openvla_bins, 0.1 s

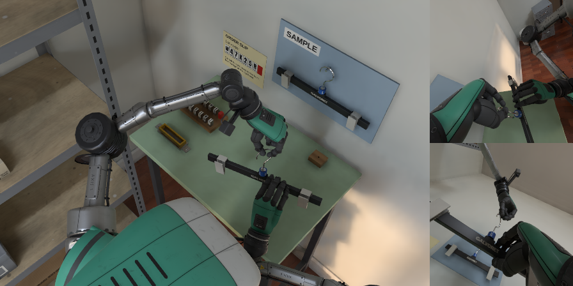R 159 106 1149, 45 -72 53, -7 -62 -79, 18, tips 15 21 124, 23 54 126, 4 55 126, -13 55 122, -26 51 109. L 131 24 1071, -1 59 80, -96 -24 17, 0, tips 17 -38 122, 17 -55 124, 7 -43 69, -10 -40 61, -21 -39 55. Base. Camera 1144, 0 -61 -79

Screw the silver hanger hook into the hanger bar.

128 129 128 127 129 128 9 128 128 128 128 128 128 128 128 128 128 128 128 128 128 128 128 128 128 128 128 127 22 128 129 128 128 128 128 128 128 129 128 128 128 127 128 127 128 128 128
